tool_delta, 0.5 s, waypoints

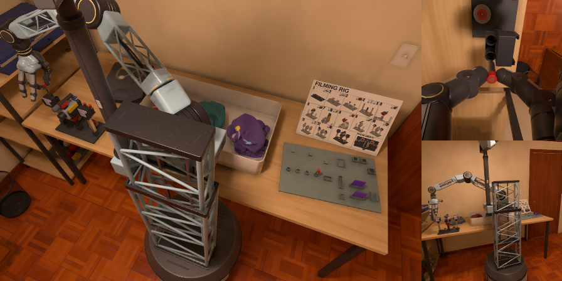R -828 909 1052, -2 100 -2, -38 -3 -92, 8, tips 0 -17 175, 30 102 174, 0 15 178, -30 95 176. Base. Camera 1181, 0 79 61, 100 0 0

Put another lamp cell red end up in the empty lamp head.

R501499517500500500492t500507497i500506496m500487495r500500500 B500500501
